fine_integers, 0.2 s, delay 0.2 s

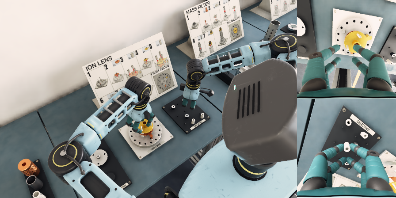R 438 -231 70, 0 0 -100, -56 83 0, 8, tips 18 -11 130, 19 13 131, -19 6 128, -19 -6 128. L 450 29 125, 1 1 -100, 15 -99 -1, 30, tips 19 23 131, 19 -23 131, -19 -23 131, -19 22 131. Base. Camera 11 264 892, 54 -34 -77, -57 -82 -4
43823,-23149,6952,-9105,30045,10,768,1841,-1086,12998,1857,1302,13083,-1857,581,12832,-1857,-586,12821,45023,2872,12494,-31222,-2282,-167,3015,1868,2316,13117,1857,-2318,13097,-1857,-2270,13121,-1857,2247,13117,0,0,0

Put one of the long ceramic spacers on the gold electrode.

47561,-11144,12059,-7155,30616,-42,0,1845,-218,12610,1857,-280,12433,-1857,-290,12365,-1857,291,12347,46097,15567,10438,-30427,-7868,12,3021,1872,2299,13115,1857,-2316,13083,-1857,-2214,13056,-1857,2283,13126,-3,-10,-2
